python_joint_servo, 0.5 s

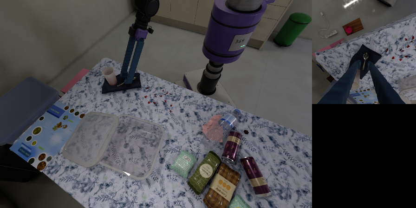R joints 85 47 122 -19 -18 7, 133 -757 50, 14 -46 -88, 96 29 0, 34. Torso joints 205. Camera 794 -712 720, -52 10 -85, 27 96 -5
arm.servo_j([1.489, 0.825, 2.132, -0.324, -0.318, 0.121])
arm.gripper.move(0.034)
torso.move(0.205)

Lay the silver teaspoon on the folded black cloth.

arm.servo_j([1.505, 0.649, 2.238, -0.439, -0.252, 0.224])
arm.gripper.move(0.115)
